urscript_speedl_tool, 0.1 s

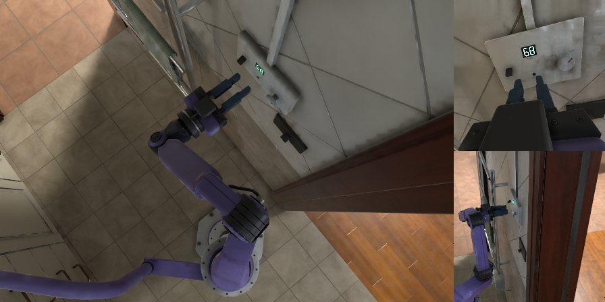R 23 789 273, 79 0 62, 62 4 -79, 26. Camera 2062, -1 99 16, 100 1 0

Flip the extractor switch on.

speedl(in_tool([-0.017, -0.080, 0.031, -0.04, 0.00, -0.06]), a=5)
rq_move(203)
